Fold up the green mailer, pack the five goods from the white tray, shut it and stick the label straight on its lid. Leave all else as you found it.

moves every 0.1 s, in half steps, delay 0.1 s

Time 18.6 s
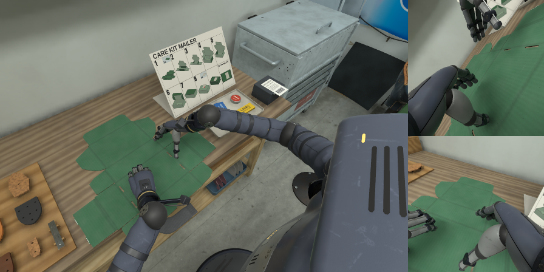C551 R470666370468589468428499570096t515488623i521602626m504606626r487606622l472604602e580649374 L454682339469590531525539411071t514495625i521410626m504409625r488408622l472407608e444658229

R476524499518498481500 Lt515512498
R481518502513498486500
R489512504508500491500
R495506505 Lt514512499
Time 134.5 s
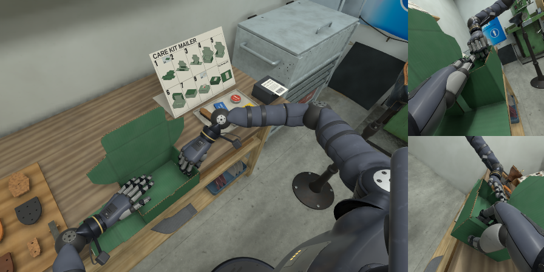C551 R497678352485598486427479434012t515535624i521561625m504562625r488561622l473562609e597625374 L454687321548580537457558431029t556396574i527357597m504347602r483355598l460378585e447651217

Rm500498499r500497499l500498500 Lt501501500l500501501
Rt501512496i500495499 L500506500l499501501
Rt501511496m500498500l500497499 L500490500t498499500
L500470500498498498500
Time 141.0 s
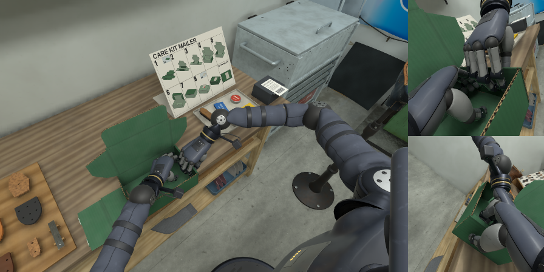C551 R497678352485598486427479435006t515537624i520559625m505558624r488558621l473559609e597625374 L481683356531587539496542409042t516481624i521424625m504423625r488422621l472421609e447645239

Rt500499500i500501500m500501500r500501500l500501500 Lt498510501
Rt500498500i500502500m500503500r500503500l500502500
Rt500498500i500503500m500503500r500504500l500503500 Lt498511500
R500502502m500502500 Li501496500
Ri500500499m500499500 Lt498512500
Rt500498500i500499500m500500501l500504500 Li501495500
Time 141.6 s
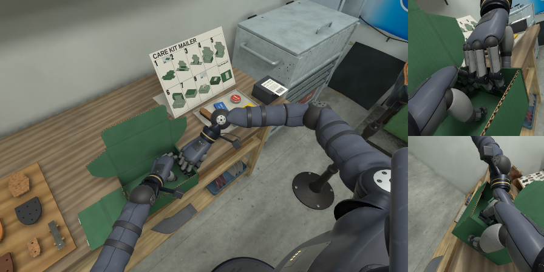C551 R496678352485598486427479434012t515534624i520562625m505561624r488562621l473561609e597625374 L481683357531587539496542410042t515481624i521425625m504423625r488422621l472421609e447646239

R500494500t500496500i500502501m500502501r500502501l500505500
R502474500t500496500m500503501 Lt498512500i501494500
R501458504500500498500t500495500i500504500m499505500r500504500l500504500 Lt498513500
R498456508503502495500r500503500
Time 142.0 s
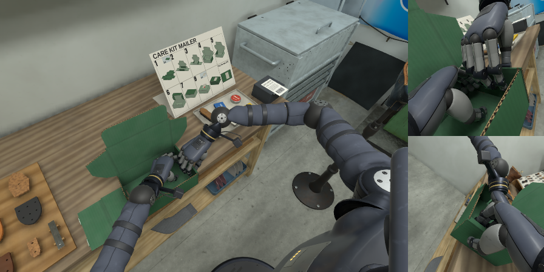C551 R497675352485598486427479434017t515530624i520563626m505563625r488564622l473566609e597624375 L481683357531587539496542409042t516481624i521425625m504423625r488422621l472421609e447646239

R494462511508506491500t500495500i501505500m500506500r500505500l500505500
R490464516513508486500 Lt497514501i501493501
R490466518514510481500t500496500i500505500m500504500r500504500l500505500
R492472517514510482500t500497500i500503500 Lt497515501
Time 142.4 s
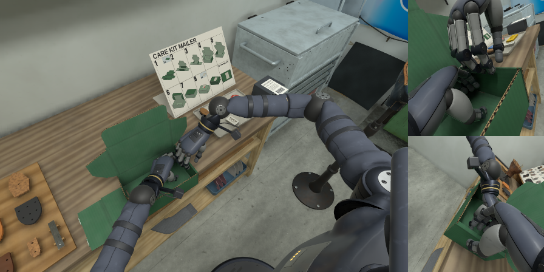C551 R496666355493600493423490437028t515525624i521568626m504569625r488569622l473571609e595617376 L481683357531587539496542409042t515481624i521425625m504423625r488422621l472421609e447646239

R499482516510506490500r500502500e487468503 Lt497515500i501493500
R511498517505502495500 Lt497516500i501493500
R513512515
R509524508 Lt497516500i501492501
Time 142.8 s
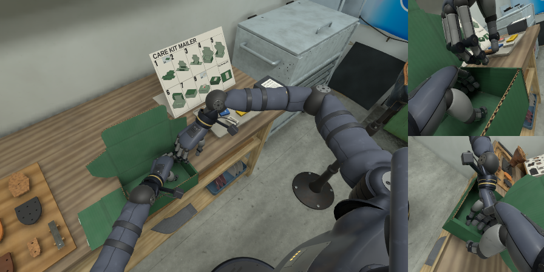C551 R497663358500600500420500440033t515523624i521571625m504570625r488571622l473574609e593611377 L481683357531587539496542409042t516481624i521424625m504423625r488422621l472421609e447646239

R501528504 Lt497517500
R500530502
R502528502m500502502 Lt496517500i501492500
R504528503m500504503 Lt496518500
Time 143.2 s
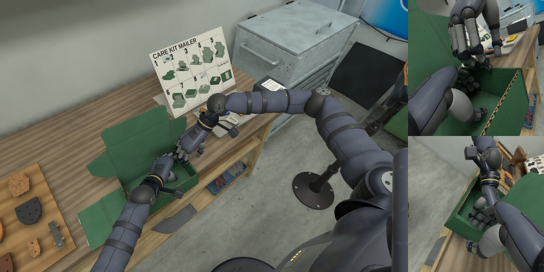C551 R497667358498600500420499440031t515523624i521571625m504567622r488571622l473574609e593613377 L481683356531587539496542410043t515481624i521423626m504423625r488422621l472421609e448646239

Rm500505504
Rm500506504 Lt497519499
Rm500507505
Rm499508505 Lt497519499
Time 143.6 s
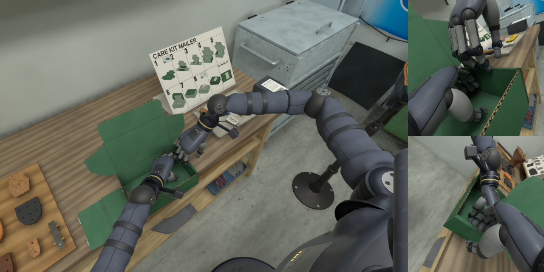C551 R497667358497600500420498440031t515523624i521571625m504567622r488571622l473574609e594614376 L482683356531587539496542410043t515482624i521423625m504423625r488422621l472421609e448646239

Rm499509506 Lt499508501i501499500m500501500
Rm499510506 Lt500496500i500504499m500503499
Rm499511507 Lt501488499i500508499m500504499
Rm499512506 Lt501487498i500508499
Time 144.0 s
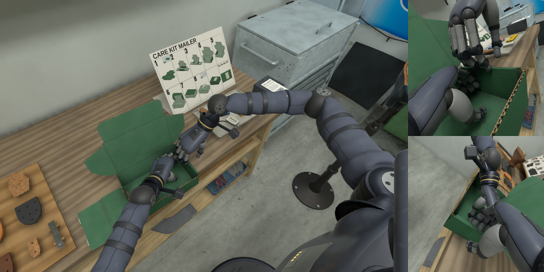C551 R497667358497600500420498440031t515523624i521571626m504567623r488571622l473574609e594614376 L482683356531587539496542409039t515480624i521425625m504425625r488422621l472421609e448646239

R503526505499500494500i499499500m499512506 L499510504t500507501i500496501m500497501
R505532505m499513506 Lt499514502
R507540506m499514506 Lt499516502
R507542508 Lt499516501
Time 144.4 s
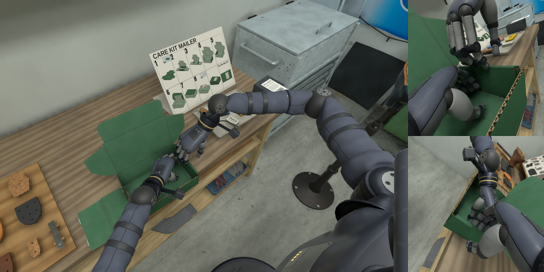C551 R497667358497600499420497440032t515523624i520571626m504568624r488571622l473574609e594614376 L482684356531587539495542410035t516475623i521426625m504423625r488422621l472421609e448646239

R507542508m499515506 Lt498516501i501496500
Ri501499499m499516507 Lt498515501
Lt498515501i501496500
Rm499516507 Lt498516501
Lt497516501i501495501
Ri500499500 Lt497517501
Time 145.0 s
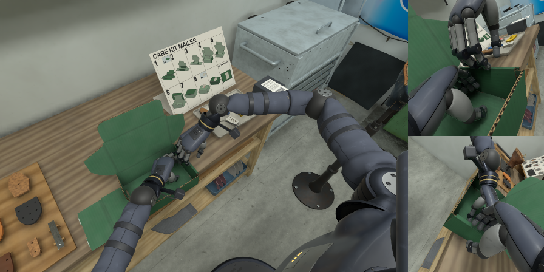C551 R497667358496600499420496440032t515523624i521571625m504568623r488571622l473574609e594614376 L482683356531587539496543410041t516480624i521425625m504423626r488422621l472421609e448646239

Rm499517507
Lt497518500i501494500
R505536505i500498500 Lt496518500
R505530505m498517507 L501514504i501493500
R503522505 Lt496518500
R501516504i500499501m498517506 L503514505t496518500
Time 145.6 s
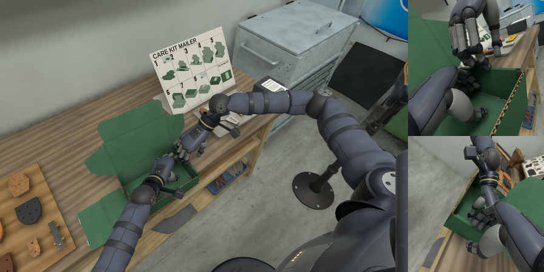C551 R497667359497600499420497440032t515523624i521570625m504570625r488571622l473574609e595614376 L482683356531587539496542410042t516482625i521426625m504423626r488422621l472421609e448646239

R499514504 L505514505t495519499i501491501
L507514506
L507514506i501489501
Ri499499499 Li502487501
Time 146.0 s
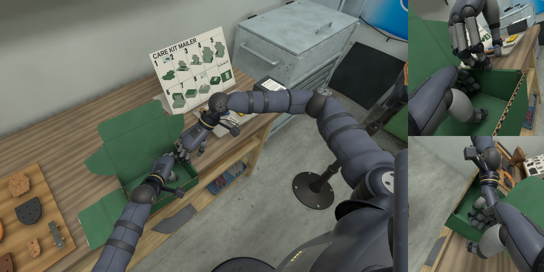C551 R498666359498600499420498440033t515523624i521571626m504571626r488571622l473574609e594613377 L482683357531587539496542410044t515484624i520428625m504423626r488422621l472421609e448646239

Rm499515503 Li502486501
Li502485501
Lt496515499i503484501
Li503483501
Rm499515503 Li503482501
R498520502i501500500 Lt495514500
R498526502 Lt495513500i503481500
R498532502m499515503 Lt495512500
R500536502 Li503480500
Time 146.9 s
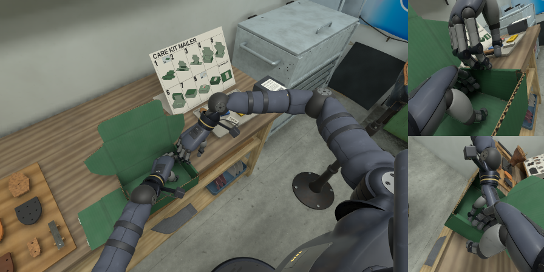C551 R498666359498600500420498440032t515523624i521570625m504570625r488571622l473574609e594614377 L482683357531587539496542409044t515484624i521427625m504423626r488422621l472421609e448646239

R500538502m499517504
Ri500502501 Li503480500
L507512508t495513500
R501536504m499519505 Li504479499
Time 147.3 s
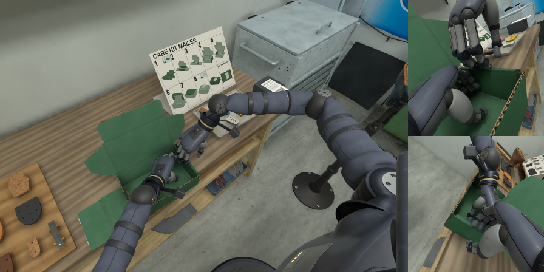C551 R497667359497600499420497440031t515523624i521569625m504569624r488571622l473574609e594614376 L482683356531587539496542409043t515483624i521426625m504423626r488422621l472421609e448646239

Ri500503501
Rm498520505 Li504479499
Ri500504501 Li504479500
R501534504 L500502502i504479500
R499530504m498521505 L489490492i504478500
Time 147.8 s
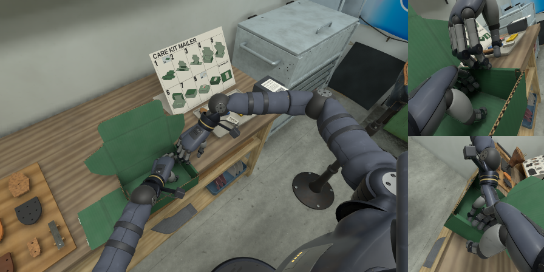C551 R497667359497600499420497440032t515523624i521570625m504570624r488571622l473574609e594614376 L482683356530587539496542409044t515482624i521424625m504423626r488422621l472421609e448646239

R500528502 L479466483t496512500
Ri499503501 L468440475t498505500i503488499
L464426468t503493500i501498499
R498528500i500502501m499518505 L462422465t504495501i498508501m500497500r500497500l500498500
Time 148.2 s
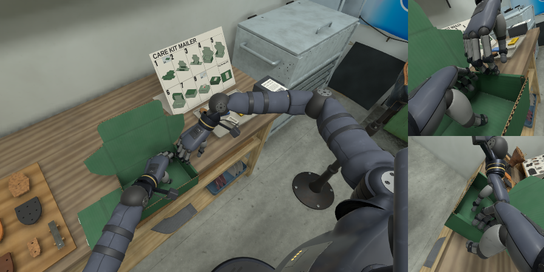C551 R498667359497600499420497440035t515523624i521572625m504572625r488571622l473574609e595614376 L477673351531587539496542409066t511495624i525404625m504423626r488422621l472421609e444642234

Ri500501501 L461434461504504501500t504495500i497503500m500496499r500495500l500494500
Rm499517505 L456454456507510504500t502501500i497508500m500493500r500493500l500493500
Ri500501501 L448470446511516508500t501509500i498498500m500487500r500488500l500489498
Rm499516505 L440480434512520511500t500506500i499503500m500493500r500495500l501496500
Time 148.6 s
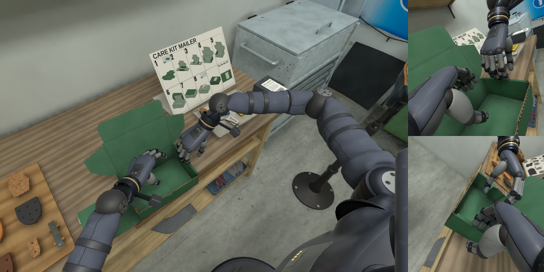C551 R498666359497600499420497440034t515523624i521572626m504572625r488571622l473574609e594614376 L469660341530586541490546412060t515490624i521412625m504417625r488416621l472414609e439634224

Ri500501500 L437486430514524511500t500508500i500495500m500492500r500493500l500494498
Ri500501500 L437488430516526512500t500510500i500491500m500494500r500492500l500494498
Ri500501500 L445492441514522509500m500491500r500490500l500492497
L456494456511516506500t500512498i500492500m500487500r500487500l500488494
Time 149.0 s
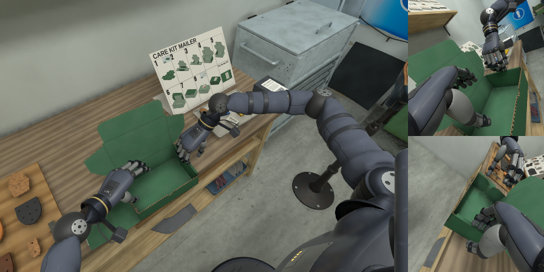C551 R497666359497600499420497440033t515523624i521571626m504571625r488571622l473574609e594614376 L456656325529584546471553421083t515503625i521403626m504406625r488405622l472406607e439635209

Ri500501500 L472498476505510505500i500494499l500493496
L485502493502504502500i500494499l499494497
hold
hold
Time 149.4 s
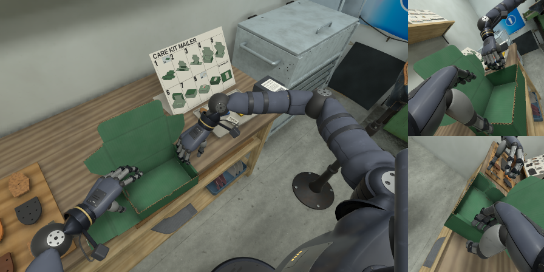C551 R497666359497600499420497440033t515523624i521571626m504571625r488571622l473574609e594614376 L452654320529583548464556425096t515512623i521396625m504394625r488394622l472398603e440636204

hold
L497504504
Ri500501499
L495508505
hold
R500528502i500499500 L495506505
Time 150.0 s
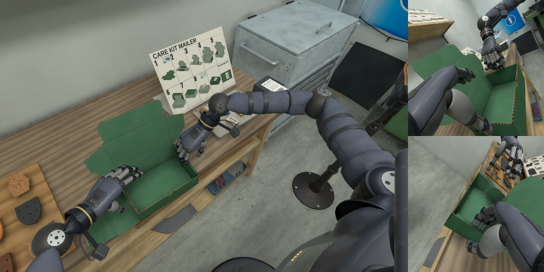C551 R497666359497600499420497440034t515523624i521572625m504571625r488571622l473574609e594614376 L452655321530583548464556425096t515512623i521394624m504394625r488394622l472396602e440636204

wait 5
Lt501500500
Lt520487503i501492497m500495499r500499500
Lt550458496i502482491m500486497r499491497l499498499
Lt557429477i504470480m500472492r497479490l495492495
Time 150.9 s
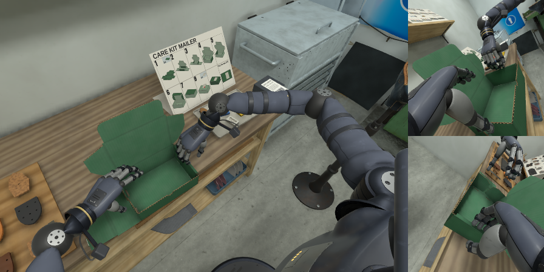C551 R497666359497600499420497440033t515523624i521571625m504571625r488571622l473574609e594614376 L452655321530583548465556425096t521510624i521392623m504393625r488393622l472396602e440636205

Lt531413458i505473478m500465484r496472484l492486489
Rm498517504 Lt494426457m501475485r496473481l491486487
Lm501488490
Lt483482490i501494493m500491492r499492492
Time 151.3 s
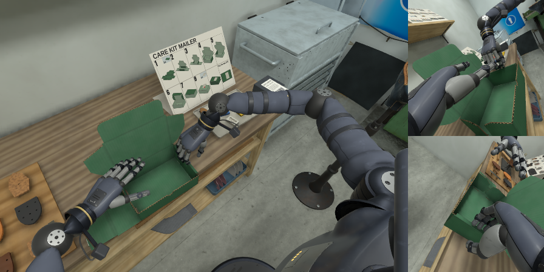C551 R497666359497600499420497440033t515523624i521571625m504571625r488571622l473574609e594614376 L452655321530583548465556425042t575416586i526362603m504356611r484363605l464383593e440636205

Lt491494497i500496496m500494495l498497496
L495508503t494497499i500497496m500496496
Rm498516505 L494528507499508496500i500497496
Ri500499501 L493554513497516493500l499497497e505522534
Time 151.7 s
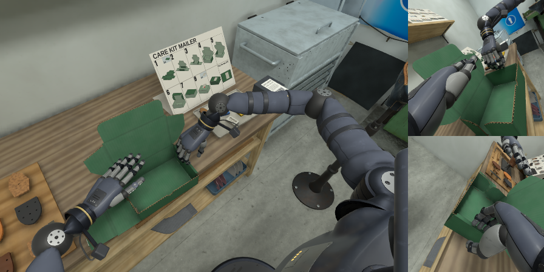C551 R497667359497600499420497440034t515523624i521571625m504571625r488571622l473574609e594614376 L452655321530583548464556425030t557397575i527358599m504347603r482355598l461380589e440637205

Re492498500 L490582518496524491500i500499499
R500528502 L487596522496530489500t500499499
L492594521496528489500l500498497
L495582515496522491500l499497496
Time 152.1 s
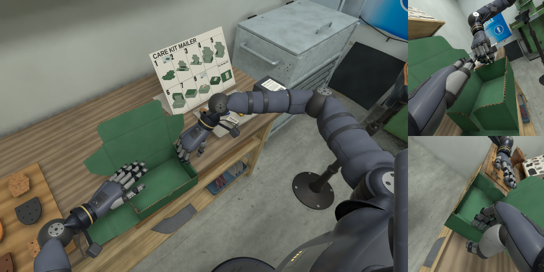C551 R497667359497600499420497440034t515523624i521571626m504572625r488571622l473574609e594613377 L451671323543581540456557431030t555397575i527356596m504346602r483355597l460378587e443644216

L496564509497512495500l500498497
Ri500499499m499515505 L495546505l499497497
L495534503l500499498
L495528503l500498497
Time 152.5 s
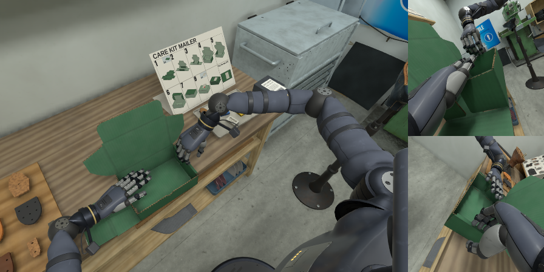C551 R497667359497600499420497440034t515523624i521571626m504572625r488571622l473574609e594613377 L451685325550580534451558435029t555396574i527356597m504346602r483355597l460377586e447649227

L498530502l500500499
L500534502t501501500l500501501
Ri500498500m499514505 L500532500t502501501
Lt503502501l499501502
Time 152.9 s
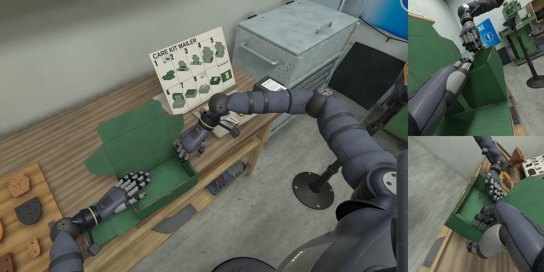C551 R497666359497600500420497440034t515523624i521572625m504572626r488571622l473574609e594613377 L450687325549580535451559436028t553395573i527356597m504346602r483355597l461376583e448650229

Rm500513505 Lt504502501l499502502
Ri500497499 Lt504502502l499503503
Ll499503503
Rm500513504 Ll499502503
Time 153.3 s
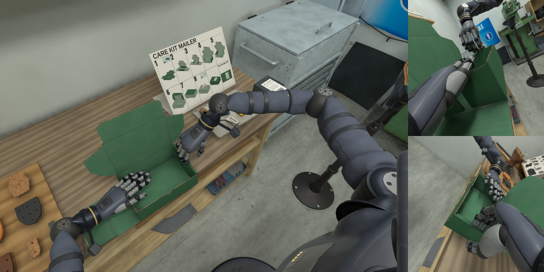C551 R497666359497600500420497440034t515523624i521571625m504572626r488571622l473574609e594613377 L450687325549580535450558436029t555395574i527356597m504346602r483355597l460377584e448650228

Lt504502501l499501502
Ri500497500m500513504 Lt503502501l499502503
R500524502 L500526498t503502501
R498508500m500512504 L498510498t504502501l499501501
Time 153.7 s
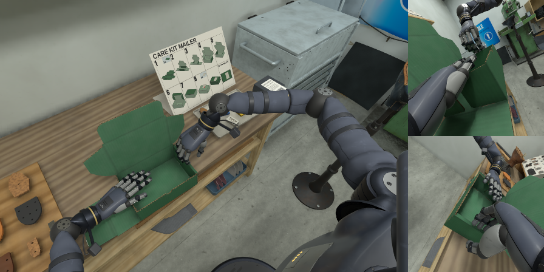C551 R497666359497600500420497440034t515523624i521571625m504572626r488571622l473574609e594613377 L450687325548580535450558436030t557396574i527356597m504346602r483355597l460376585e448650228

R496490499t500499500i500498500m500513504r500501500 L496486497495496497500t503502501l499502502e492490482
R489480496501500496500i500501500m500512503 L495452493498490498500t501501501e482480457
R482476490500506498500t500495500i500506500m500506499r500504500l500504500 L491418484504482503500t498499500l500501501e479472434
R469482483500516500500m500495497 L491406474507476508500t497498499l501499499e480468418
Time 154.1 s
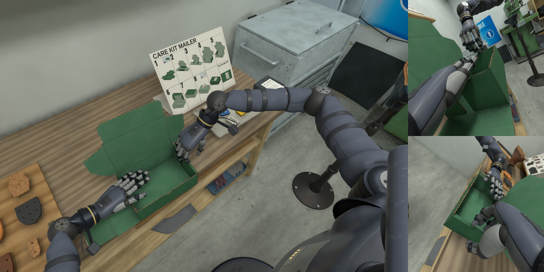C551 R496664359499600499420499440039t515522624i521570625m504584630r488572622l473574609e593612377 L449682325547581535452557433032t559398575i527356597m504346602r483355597l459378587e445648223

R453492480500526500500t500496500i500505500m500493496r500504500l500504500 L490408469508472510500e485464415
R441500477500532500500t500494500i500506500m500498497r500506500l500506500 L487416473508470510500t500500499l501499498e488460420
R435504478500534502500i500505500l500504500 L488424479509472508500e490458432
R439508479500536502500t500494500i500506500m500505500r500506500l500506500 L491440484507478508500t499500500e494468450
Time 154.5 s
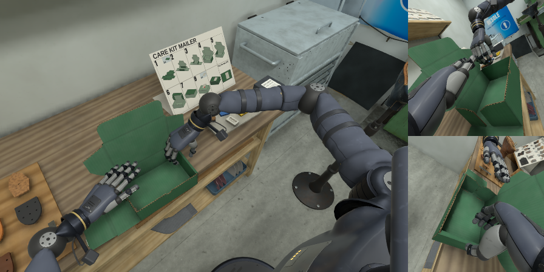C551 R487662355500600499411499455046t515517624i521577625m504578625r488578622l473579609e586609376 L446662319532582548462557427030t556396575i527356597m504346602r483355597l460378586e442639205

R447512481500538502500m500503500 L495456487505486505500e497476467
R456520485502536502500 L499478494502494502500
R463530490502532502500
R473540494500526502500
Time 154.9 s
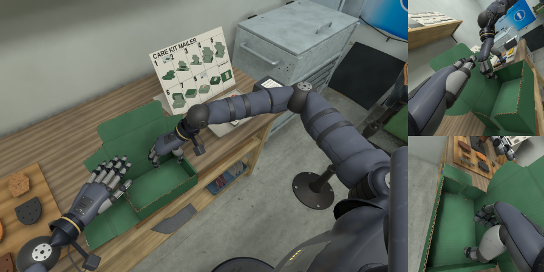C551 R475665351499600499402499481056t514511624i521582625m504583625r488583622l472585609e576607375 L445652317523581554469558425030t556396574i527356597m504346602r483355597l460378585e441633197

R483554494500518500500
R491572496500510500500 L500500500
R498582500
R500568502e493532492
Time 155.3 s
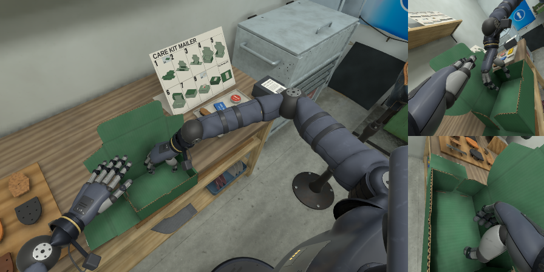C551 R470676349498600499400498496057t514511624i521583625m504583625r488583622l472585609e571613373 L445652317523581554469558425030t555396574i527356597m504346602r483355597l460378585e441634198

R500542500e495518495
R504524499502498500500e500512498
R509516496502494500500e504506501
R513516495500490500500t501500500
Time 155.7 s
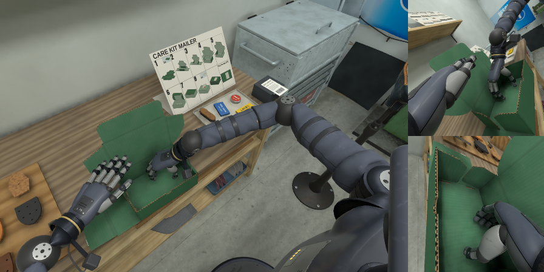C551 R470686349498600500400498495057t514511624i521583625m504583625r488583622l472585609e570617372 L445652317523581554469558425030t555396574i527356597m504346602r483355597l460378585e441633198

R515520495498490500500
R513528497498494500500t503496501
R511536498t504494501
R509538498500498500500
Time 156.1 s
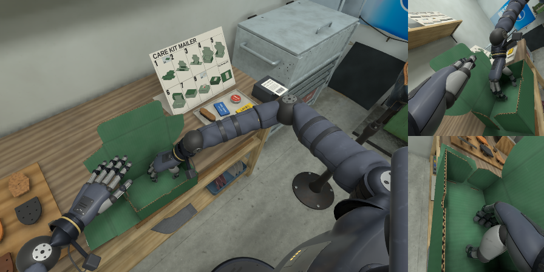C551 R472686348498600500401498489052t512516623i521583625m504583625r488583622l472585609e571617372 L445652317523581554469558425030t555396574i527356597m504346602r483355597l460378585e441634198

Rt505492502
Rt507491502
Rt507490502
Rt508490501
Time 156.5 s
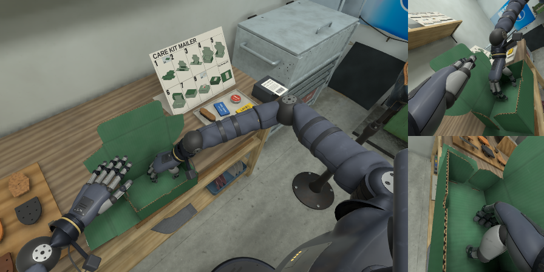C551 R471686348498600501401498488053t512515624i521583625m504583625r488583622l472585609e570617372 L445652316523581554469558425030t555396574i527356597m504346602r483355597l460378585e441634198

Rt509489501
Rt509488501 L497500504
Rt510488501
Rt510487501
Rt511486501
hold
Rt511485501
Rt512485500 L499500504t504502501i500503503m500501501
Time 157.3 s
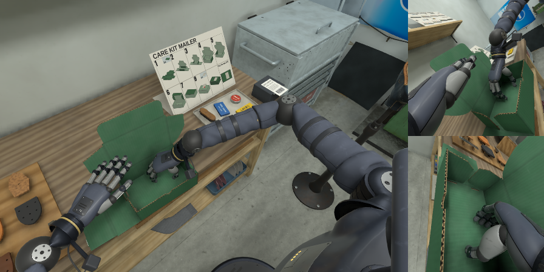C551 R471686348498600501401498487054t513514624i521583625m504583625r488583622l472585609e570617372 L445652317523581554469558425030t555396574i527356597m504346602r483355597l460378585e441634198

Rt512484500 Lt520521513i498511512m500507507r500503503l500500501
Lt520550532i496519518m500523517r502509509l502504505
Rt512484500 Lt495577545i495527520m499534519r503523518l506509511
Rt512483500 Lt451589537i497526516m499535514r504530519l508512512
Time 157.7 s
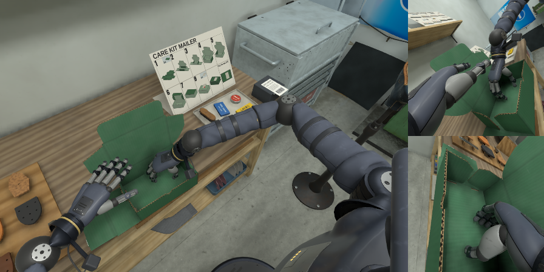C551 R471686348498600501401498487054t514513624i521583625m504583625r488583622l472585609e570617372 L445652317523581554469558425047t577430597i524372612m504363616r484362604l462380588e441633198

Rt513483499 Lt443568517i498517508m500523506r503525513l508511510
Rt513482499 Lt464537502m500512502r502515506
Lt488515497l503505504
Rt513482499 Lt492505498l502503502
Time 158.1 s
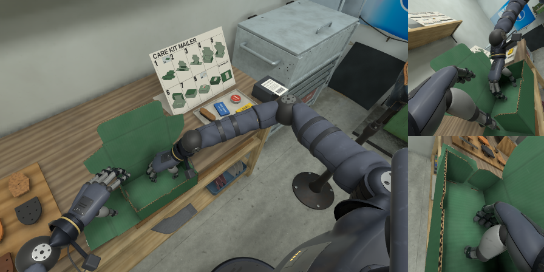C551 R471686349498600501401498487055t514513624i521583625m504583625r488583622l472585609e570617372 L445652317523581554469558425096t522509624i521394624m504393625r487392621l470393600e441634198

hold
R515534497t513482499 L497502504498496500500
R513526499 L491504502494490501500
R509518498 L485506501487482501500
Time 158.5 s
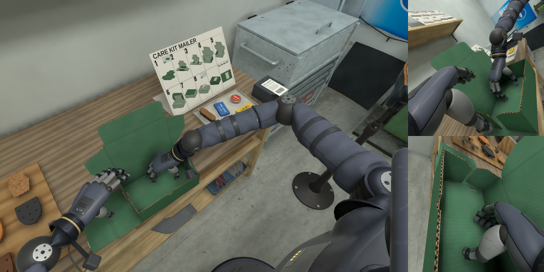C551 R471686348499600501401499487060t518507624i521583625m504583625r488583622l472585609e570617372 L444652317522582553470558424096t515512623i521394624m504394625r488393622l472395602e440633197

R506510499t508490499 L480508500481476502500
R504506499t497511501i500494500m500497500 L475506501479472502500
Rt493533499i500486499m500493499 L475506501479470502500
Rt494547494i499480497m501490498 L478508499479470504500
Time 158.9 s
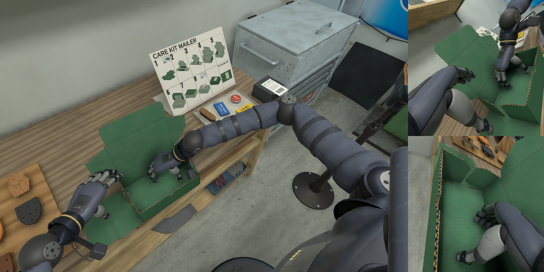C551 R472686348498600500401498488066t523500624i521580625m504581625r488583622l473585609e571617372 L439654317512589544485546412096t515512623i521394624m504394625r488393622l472395602e438627196

Rt497542492 L476510499479470504500
Rt495487500i500514501m500507501 L473510500479470502500
Rt496472504i501520502 L474508499479470502500
Ri501523502m499510502 L477510501479470502500
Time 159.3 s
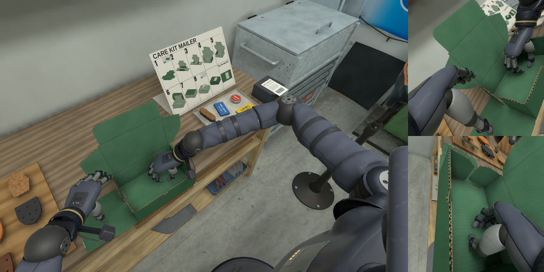C551 R471686348498600500401498488031t516529622i520572624m504578624r488583622l473585609e571617372 L433656316501595531505531405096t515512623i521394624m504394625r488393622l472395602e437621198

Rt499483502i501507501m500503501 L477516503480470500500
Rt500487501i500500501 L476524509478470497500
Rt500488500i500497500m500499500 L477534512478472495500
Rt500490500i500497500 L479540514479472493500e496506548
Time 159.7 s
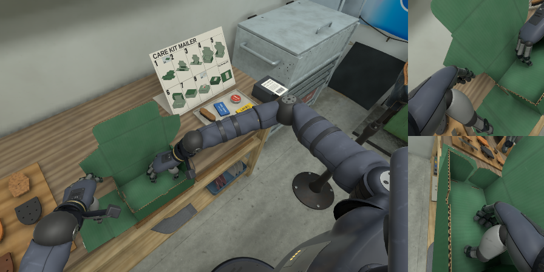C551 R471686348498600500401498488057t515512624i521585626m504584626r488583622l473585609e571617372 L428660316497599515527515405096t515512623i521394624m504394625r488393622l472395602e435621204

Rt500491500 L478544516479472492500e497506553
L478544518479472492500e499508553
Rt500495500 L478544516479472492500
Rt500496500 L481540514481476492500
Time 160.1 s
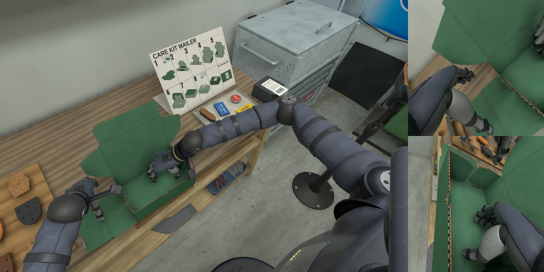C551 R471686348498600500401498488061t515507624i521583626m504583625r488583622l473585609e571617372 L423670318503600499547498412096t515512623i521394624m504394625r488393622l472395602e435623215

Rt500497500 L483534511483480494500
Rt500498500 L489534506489484496500
L495538503494492499500
Rt500499500 L500542500498496500500
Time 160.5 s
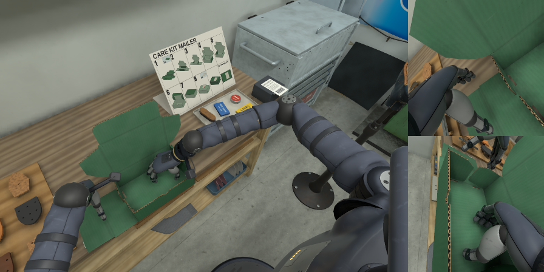C551 R471686348498600500401498488060t515507624i521583626m504583625r488583622l473585609e571617372 L420678320508599489559486420096t515512623i521394624m504394625r488393622l472395602e436625224

L500540500
Rt500500501 L504530493
Rt500501500 L511514486
L514504482
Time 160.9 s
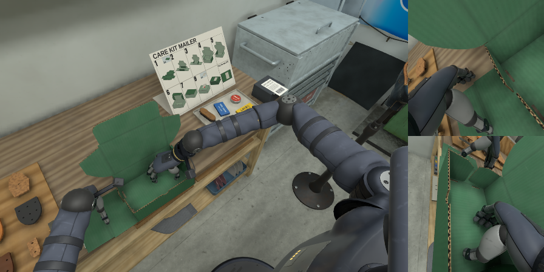C551 R471686348498600500401498488060t515508625i521583626m504583625r488583622l473585609e571617372 L421685319508599489560486421096t515512623i521394624m504393625r488393622l472395602e437629225

Rt500501500 L514504482498498500500
Rt500502500 L512504484498494500500
L512504482498494500500
L512504480498494498500
